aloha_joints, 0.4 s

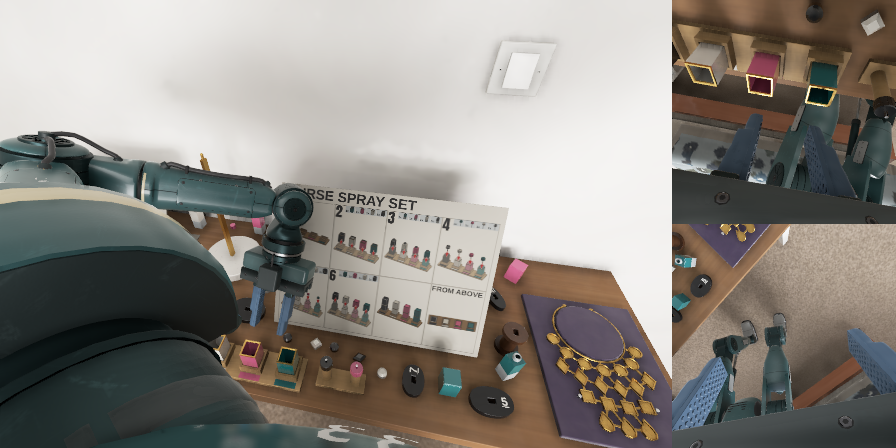R joints -21 137 34 116 -49 76 -137, 373 -242 413, 0 0 -100, 0 -100 0, 110. L joints 36 79 -62 115 96 -91 57, 236 341 132, -50 -17 -85, 40 -91 -6, 39. Torso joints 452. Base. Head 42 42. Camera 91 56 627, 55 50 -67, 67 -74 0
[0.629, 1.378, -1.081, 2.007, 1.675, -1.584, 1.001, 0.36, -0.367, 2.384, 0.602, 2.021, -0.853, 1.335, -2.383, 1.00, 0.452, 0.000, 0.000, 0.000, 0.733, 0.733]

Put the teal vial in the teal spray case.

[0.764, 1.104, -1.107, 2.012, 1.548, -1.619, 1.378, 0.36, -0.366, 2.383, 0.602, 2.019, -0.851, 1.337, -2.384, 1.00, 0.451, 0.000, 0.000, 0.000, 0.732, 0.733]
